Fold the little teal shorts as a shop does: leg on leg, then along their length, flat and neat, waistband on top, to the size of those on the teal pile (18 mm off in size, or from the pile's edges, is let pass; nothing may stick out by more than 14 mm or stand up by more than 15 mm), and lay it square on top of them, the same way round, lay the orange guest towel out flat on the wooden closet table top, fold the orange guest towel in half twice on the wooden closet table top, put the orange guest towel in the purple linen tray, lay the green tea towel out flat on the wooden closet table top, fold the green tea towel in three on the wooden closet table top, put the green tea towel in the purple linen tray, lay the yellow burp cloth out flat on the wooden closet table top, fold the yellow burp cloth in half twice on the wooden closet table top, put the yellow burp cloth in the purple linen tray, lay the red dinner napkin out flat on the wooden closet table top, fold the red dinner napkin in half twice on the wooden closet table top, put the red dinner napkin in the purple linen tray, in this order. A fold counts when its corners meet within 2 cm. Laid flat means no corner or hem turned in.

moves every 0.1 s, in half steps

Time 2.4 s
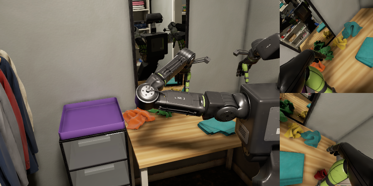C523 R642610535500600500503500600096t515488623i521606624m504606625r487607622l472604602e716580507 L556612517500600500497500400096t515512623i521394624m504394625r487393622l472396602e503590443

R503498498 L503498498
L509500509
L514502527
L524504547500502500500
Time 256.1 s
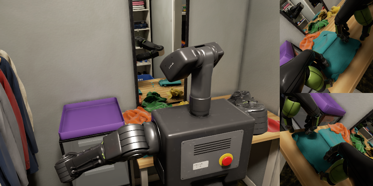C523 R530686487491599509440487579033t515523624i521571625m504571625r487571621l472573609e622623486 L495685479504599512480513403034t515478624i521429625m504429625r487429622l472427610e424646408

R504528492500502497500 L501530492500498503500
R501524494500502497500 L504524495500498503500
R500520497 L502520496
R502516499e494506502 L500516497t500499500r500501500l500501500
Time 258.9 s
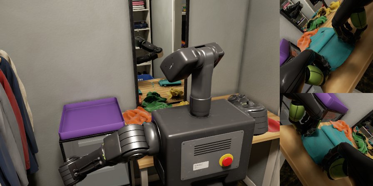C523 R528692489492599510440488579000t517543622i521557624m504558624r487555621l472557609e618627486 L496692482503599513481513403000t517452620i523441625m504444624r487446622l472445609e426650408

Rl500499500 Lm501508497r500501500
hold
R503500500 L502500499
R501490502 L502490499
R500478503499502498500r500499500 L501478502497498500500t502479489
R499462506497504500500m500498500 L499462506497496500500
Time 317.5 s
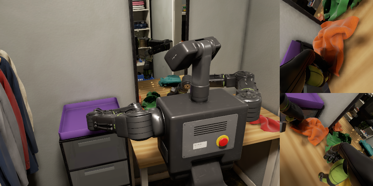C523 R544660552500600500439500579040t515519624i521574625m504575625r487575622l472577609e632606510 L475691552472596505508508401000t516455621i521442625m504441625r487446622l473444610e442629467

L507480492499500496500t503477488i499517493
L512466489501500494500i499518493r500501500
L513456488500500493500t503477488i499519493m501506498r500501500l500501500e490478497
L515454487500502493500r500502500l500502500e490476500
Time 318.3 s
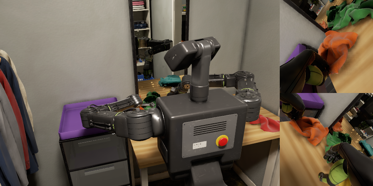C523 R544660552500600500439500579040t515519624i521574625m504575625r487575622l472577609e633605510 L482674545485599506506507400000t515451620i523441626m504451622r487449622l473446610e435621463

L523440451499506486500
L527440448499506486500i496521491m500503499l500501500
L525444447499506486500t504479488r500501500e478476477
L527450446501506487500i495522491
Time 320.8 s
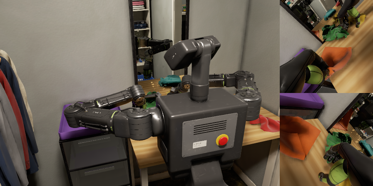C523 R544660552500600500439500579040t515519624i521574625m504575625r487575622l472577609e633605510 L497648510500600509496509400000t515449620i516438627m504452622r487451622l472449609e425611451

R489516513504506502500t500503500i500497500m500497500r500497500l500497500 L502498499
R476536528507514502500t500504500i500499500m500499500r500494500l500495500
R462556543511520505500t500505500i500497500m500496500r500495500
R455564553516526508500t500510500i500491500m500490500r500490500l500490500
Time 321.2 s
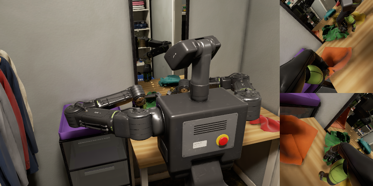C523 R539667558498600504446495584035t515523624i521572625m504573625r487570622l472572609e626610512 L497648510500600509496509400000t515449620i516438627m504452622r487451622l472449609e425611451

R459566550516528508500t500510500i500489500m500488500r500495500l500495500
R469560542516530508500t500502500i500499500m500499500
R481552531516526508500t501508498i500497499m500499499r500496500l500496500
R491546519515520507500t500503500i500496500m500495500r500494500l500494500
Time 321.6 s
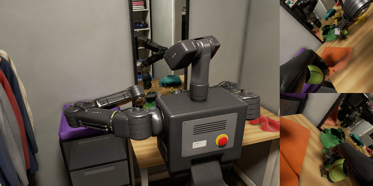C523 R532681568494599515465483592020t515531624i521566625m504566625r487565622l472566609e615622513 L497648510500600509496509400000t515449620i516438627m504452622r487451622l472449609e425611451

R498542511510512503500t500502500i500497500m500495500e480530497
R502538506t499501501i500497500m500496500r500496500l500496500e486520498
R502532503501502502500t500503500i500496500m500497500e492518496
R503526500t500503500
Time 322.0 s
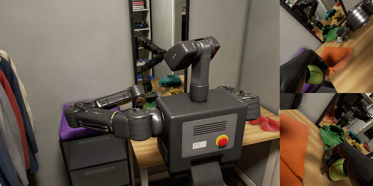C523 R532689570494598520471479593010t515534624i521560625m504559625r487558622l472560609e612627512 L497648510500600509496509400000t515449620i516438627m504452622r487451622l472449609e425611451

R504516502t500501500i500501500m500499500r500497500l500497500
R505508506t500507498i499498499m500498499r500496500l500496500
R506502515503500500500t501513496i499494498m500496499
R508502521t501515495i499492498m500496499
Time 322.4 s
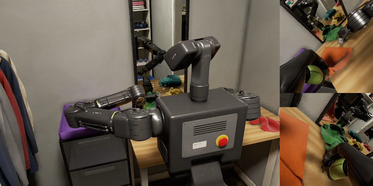C523 R532692572493598520471479593000t516542622i521557624m504556625r487555622l472556609e612628511 L497648510500600509496509400000t515449620i516438627m504452622r487451622l472449609e425611451

R510498530503500500500m500497499
R513496538503500500500t499491503i501502501m500503501r500504500l500504500
R515496544504500502500
R515496544504500502500
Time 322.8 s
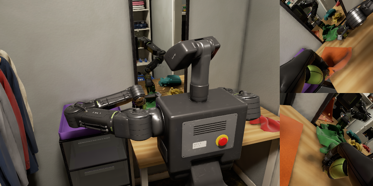C523 R534692580493597522471477593001t515541623i521557625m504556625r487557622l472559609e610628512 L497648510500600509496509400000t515449620i516438627m504452622r487451622l472449609e425611451

R515498544503500500500t499495501
R516500545503500500500t499496501e482494503
R517502540504500502500e484496502
R515504531504500502500e488502501
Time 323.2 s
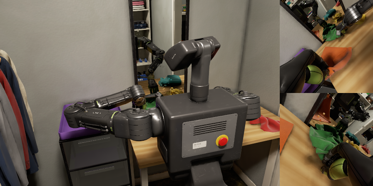C523 R537691590492597524471475592006t516536624i521557625m504557625r487558622l472560609e607627512 L497648510500600509496509400000t515449620i516438627m504452622r487451622l472449609e425611451

R511504522504500499500
R508502511
R504488499
R501470487t498498500
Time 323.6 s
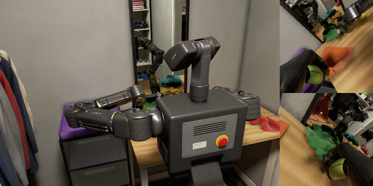C523 R538691593492596526471473592007t515535625i521557625m504557625r487558622l472560609e607627512 L497648510500600509496509400000t515449620i516438627m504452622r487451622l472449609e425611451

R499452478501498502500t499499500
R497448472500496500500t500497500i500504500m500504500r500503500l500504500
R493452470496484498500
R489456471495472496500t501495500i500506500m500506500r500506500l500506500
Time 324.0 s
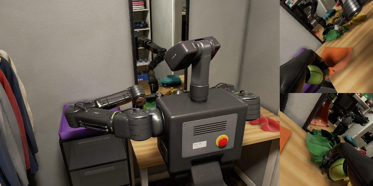C523 R536680587491597524463474589013t515532625i521561625m504561625r487561622l472563609e614620513 L497648510500600509496509400000t515449620i516438627m504452622r487451622l472449609e425611451

R487462472494468495500e515456507
R483464470491466494500t500495499i500505500m500505500r500506500l500505500
R478460467491466494500t500496500i500505500m500505500r500505500l500505500
R471460464494466495500t500495500i500505500m500505500r500505500l500505500
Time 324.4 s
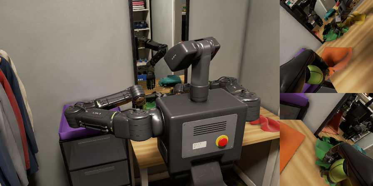C523 R533673581490598517444480580023t515528624i521566625m504566625r487567622l472569609e615613514 L497648510500600509496509400000t515449620i516438627m504452622r487451622l472449609e425612451

R468464464494468495500t500495500i500505500m500505500r500505500l500505500
R466466460491468494500t500494500i500505500m500505500r501505500l500505500
R465468459491466494500t500494500i500505500m500505500r501505500l500505500
R464470457492468496500t500495500i500505500m500505500r500505500l500505500
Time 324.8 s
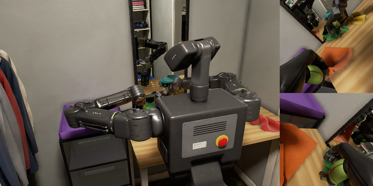C523 R524666572491599508423488563038t515520624i521573625m504573625r488574622l472576610e612607515 L497648510500600509496509400000t515449620i516438627m504452622r487451622l472449609e425612451

R470476462494474495500t500496500m500504500
R479482471495480496500
R490490483
hold
